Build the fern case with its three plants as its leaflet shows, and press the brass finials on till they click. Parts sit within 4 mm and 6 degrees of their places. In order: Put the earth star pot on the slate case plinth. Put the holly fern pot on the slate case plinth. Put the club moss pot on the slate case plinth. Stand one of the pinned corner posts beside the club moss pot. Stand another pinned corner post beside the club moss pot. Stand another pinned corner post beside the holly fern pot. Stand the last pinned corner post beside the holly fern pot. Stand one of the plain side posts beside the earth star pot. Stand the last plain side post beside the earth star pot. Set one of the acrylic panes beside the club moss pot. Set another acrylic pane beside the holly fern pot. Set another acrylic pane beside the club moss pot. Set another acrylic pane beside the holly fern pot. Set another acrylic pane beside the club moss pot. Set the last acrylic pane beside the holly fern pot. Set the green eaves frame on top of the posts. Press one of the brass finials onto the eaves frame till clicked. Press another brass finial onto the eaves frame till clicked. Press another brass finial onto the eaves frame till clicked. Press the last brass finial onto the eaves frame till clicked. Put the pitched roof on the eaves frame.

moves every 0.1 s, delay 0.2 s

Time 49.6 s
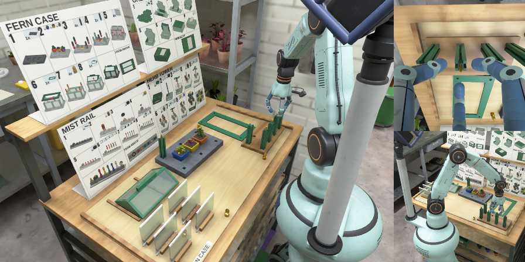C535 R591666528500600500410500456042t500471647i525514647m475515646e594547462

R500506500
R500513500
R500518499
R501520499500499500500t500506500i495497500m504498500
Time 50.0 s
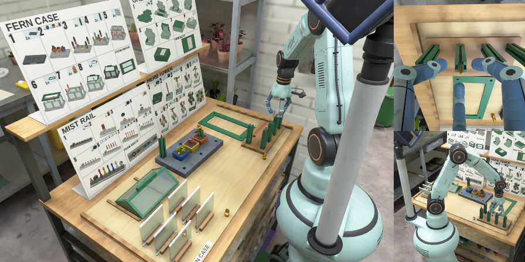C535 R591668528501600500410501456042t500471647i525514647m475515646e594548462

R501517499
R500511499t500506500i495497500m504498500
R499506499t500506500i495497500m504497500
Rt500506500i495497500m504497500
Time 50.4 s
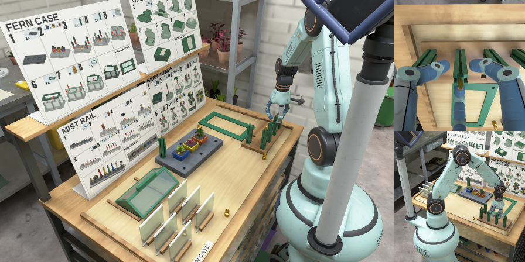C535 R591676528501600500410500456032t500477647i521512647m478513646e593550467

R500500500t500506500i495497500m504497500
Rt500501500i497499500m504498500
Ri499499499m504498500
Rt500500499m504498500
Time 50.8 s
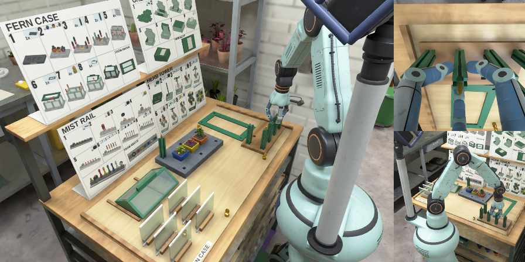C535 R591676528501600500410500456022t500482648i517510648m483510647e593551468

Rt500503499i497498499m501500500
Rt500507497i491495496m505497497
Rt500510496i487493494m509495495
Rm510495495
